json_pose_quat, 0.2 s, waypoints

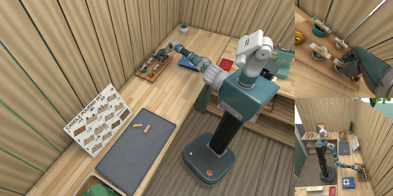R -78 -779 66, 0 -1 -100, 36 -93 1, 16, tips 14 30 125, 23 61 126, 6 61 126, -10 41 61, -22 40 55. Base. Camera 745 206 1187, -33 -51 -79, -79 61 -6
{"arm": {"position": [-0.078, -0.779, 0.066], "rotation": [0.003, 0.983, 0.185, -0.003], "gripper": 0.016, "thumb": [0.014, 0.030, 0.125], "index": [0.023, 0.061, 0.126], "middle": [0.006, 0.061, 0.126], "ring": [-0.010, 0.041, 0.061], "little": [-0.022, 0.040, 0.055]}, "base": [0.000, 0.000, 0.000]}

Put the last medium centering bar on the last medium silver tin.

{"arm": {"gripper": 0.024, "thumb": [0.014, 0.026, 0.125], "index": [0.023, 0.067, 0.126], "middle": [0.006, 0.067, 0.126], "little": [-0.022, 0.040, 0.056]}}
